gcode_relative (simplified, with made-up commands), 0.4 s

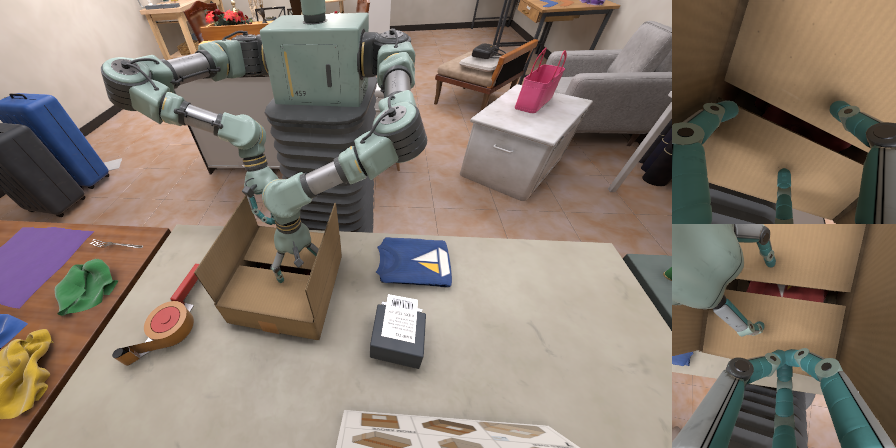R 429 -56 983, 31 20 -93, -31 -90 -29, 0, tips 0 -4 146, 5 4 147, -5 4 146. L 514 39 911, 0 -1 -100, 86 -50 0, 111, tips 0 64 147, 55 -32 147, -55 -31 146. Base. Camera 965 300 1561, -67 -21 -71, -23 97 -7

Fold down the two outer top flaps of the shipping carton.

T1 G91 G1 X11.3 Y-12.7 Z50.3 A3.4 B1.0 C3.3 S39.8
T2 G91 G1 X0.4 Y-0.4 Z-1.3 A0.0 B0.0 C0.0 S110.8
